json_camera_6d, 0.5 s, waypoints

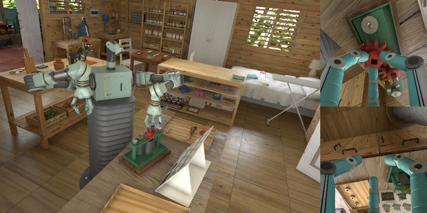R -421 24 1197, -10 90 43, 89 -11 44, 46, tips 0 -31 147, 27 15 147, -27 16 146. L -47 121 1352, -11 90 43, 85 31 -42, 24, tips 0 21 146, 16 -10 146, -17 -11 146. Base. Camera 910, 10 -90 -43
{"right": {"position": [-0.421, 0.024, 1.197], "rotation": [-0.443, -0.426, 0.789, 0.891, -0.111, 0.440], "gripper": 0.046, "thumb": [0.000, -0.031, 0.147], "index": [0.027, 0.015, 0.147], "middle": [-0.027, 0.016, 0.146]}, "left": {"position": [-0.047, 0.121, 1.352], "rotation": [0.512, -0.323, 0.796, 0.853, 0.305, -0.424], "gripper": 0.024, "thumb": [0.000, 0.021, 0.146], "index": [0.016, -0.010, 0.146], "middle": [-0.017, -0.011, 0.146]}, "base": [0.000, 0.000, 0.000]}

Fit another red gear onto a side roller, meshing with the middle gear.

{"right": {"position": [-0.422, 0.024, 1.197], "rotation": [-0.443, -0.427, 0.789, 0.891, -0.111, 0.440], "gripper": 0.046, "thumb": [0.000, -0.031, 0.147], "index": [0.027, 0.015, 0.146], "middle": [-0.027, 0.016, 0.146]}, "left": {"position": [-0.047, 0.127, 1.355], "rotation": [0.507, -0.324, 0.799, 0.855, 0.308, -0.418], "gripper": 0.009, "thumb": [0.001, 0.009, 0.141], "index": [0.002, -0.003, 0.139], "middle": [-0.001, -0.001, 0.137]}, "base": [0.000, 0.000, 0.000]}
